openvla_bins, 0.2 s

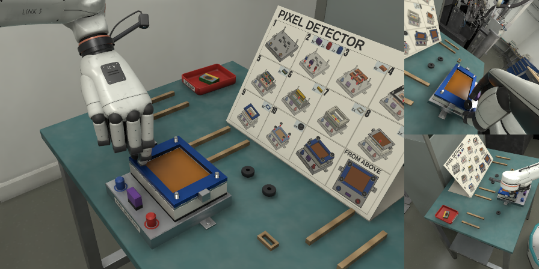R -129 28 841, 1 81 59, 51 50 -70, 22, tips 21 36 177, 21 97 178, 9 62 105, -14 57 94, -30 55 85. Base. Camera 611, -2 -81 -59

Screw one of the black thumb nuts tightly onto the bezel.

128 128 128 128 128 128 29 128 131 128 127 125 128 128 128 128 128 128 128 128 128 128 128 128 128
